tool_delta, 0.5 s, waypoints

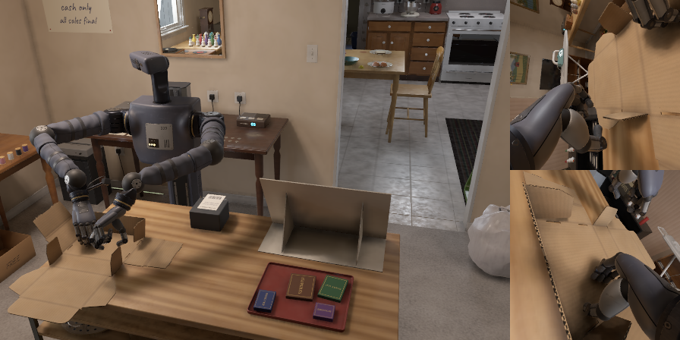R -612 928 1400, 0 100 0, 43 0 -90, 46, tips 12 12 124, 21 71 124, 4 74 124, -12 78 122, -28 80 109. L -482 851 1213, 18 85 -50, 94 0 34, 22, tips 16 -21 106, 17 -73 108, 6 -43 74, -10 -40 66, -22 -39 59. Base. Camera 945, -1 43 90, 100 3 0

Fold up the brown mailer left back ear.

R497499526500500500485t503508501i500504501m500502500r500500500l500501500 L513497532500501500499t500501501i500499500m500500500r500500500l501499499 B500500500
